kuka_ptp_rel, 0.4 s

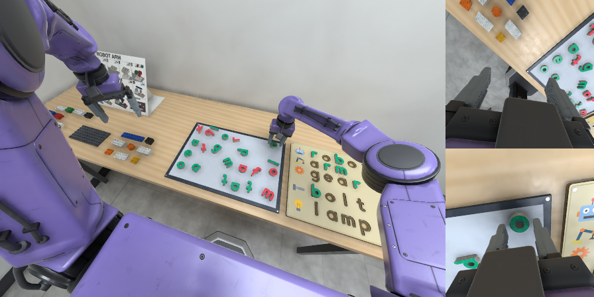R joints 99 8 58 53 -39 -84 60, 629 -83 36, 0 0 -100, 4 -100 0, 45. L joints 165 -9 -44 109 41 -78 7, 380 460 269, 0 0 -100, 56 -83 0, 94. Torso joints 705. Base. Camera 120 23 603, 56 18 -81, 31 -95 0

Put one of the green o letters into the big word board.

R: PTP_REL {A1 -1.54, A2 -0.81, A3 -0.66, A4 -1.47, A5 -0.49, A6 1.38, A7 -1.05}
